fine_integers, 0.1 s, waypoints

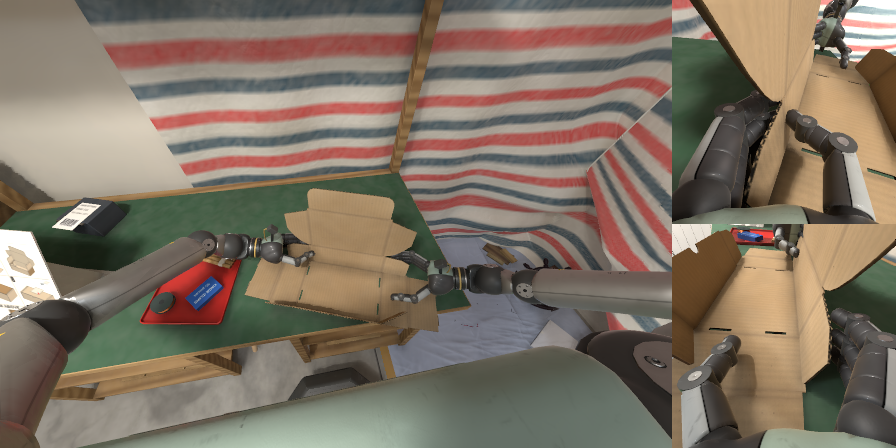R 395 -241 778, 35 88 -32, 94 -31 16, 97, tips 0 -58 145, 23 57 147, 0 57 147, -23 57 147. L 521 -2 789, -10 -97 -22, -100 10 2, 0, tips 0 10 142, 23 -6 146, 0 -5 146, -23 -3 145. Base. Head -10 50. Camera 129 -15 1379, 63 -11 -77, -17 -99 0
39484,-24068,77783,-16906,-13663,-13530,9738,0,-5817,14532,2303,5680,14693,0,5691,14681,-2303,5679,14680,52093,-169,78884,12974,-14043,10181,0,0,956,14229,2303,-635,14626,0,-486,14565,-2303,-301,14492,0,0,0,-1733,8729

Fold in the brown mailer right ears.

39245,-24120,77705,-17235,-13569,-14086,9928,0,-5996,14520,2303,5786,14684,0,5801,14671,-2303,5790,14670,52067,-219,78925,12984,-14002,10136,87,0,-1243,13029,2303,1452,13432,0,728,13958,-2303,832,13901,-31,0,-1,-1828,8747
